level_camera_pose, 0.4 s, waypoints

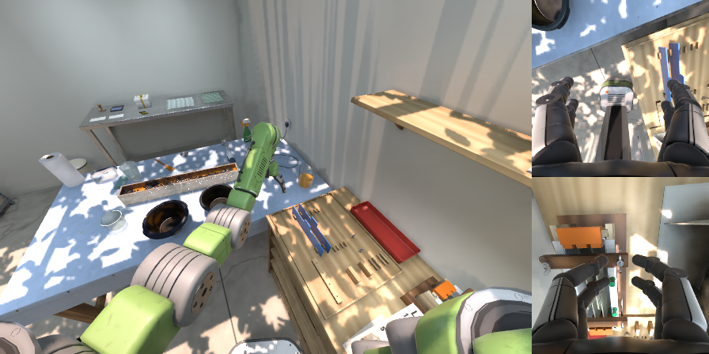R 664 667 -69, 0 100 -1, -92 0 -40, 33, tips 19 -25 147, 18 25 147, -18 25 147, -18 -25 147. L 1 553 520, 0 100 0, 100 0 6, 126, tips 18 74 147, 18 -74 147, -18 -74 147, -18 74 147. Base. Camera 842, 0 68 73, 100 0 0
R666667233500600499408500460033t500500500i500500500m500500500r500500500 L500638380500600500600500506126t500500500i500500500m500500500r500500500 B500500500

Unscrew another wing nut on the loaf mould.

R666667233500600499409500459033
